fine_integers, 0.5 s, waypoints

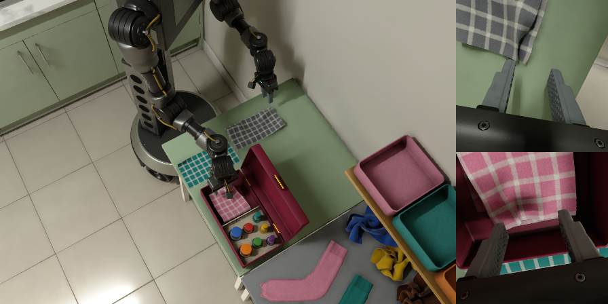R 478 -399 62, 5 -3 -100, -53 -85 0, 56. L 457 67 62, 26 -16 -95, -81 49 -31, 36. Base. Camera 714 -936 1753, -16 37 -91, 89 46 3
47810,-39874,6227,30070,-8577,795,5617,45738,6658,6236,-14507,25797,-4103,3645,0,0,0

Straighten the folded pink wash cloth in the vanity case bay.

47814,-39866,2410,30066,-8579,801,5617,45769,6670,6214,-14508,25798,-4103,3645,0,-4,3
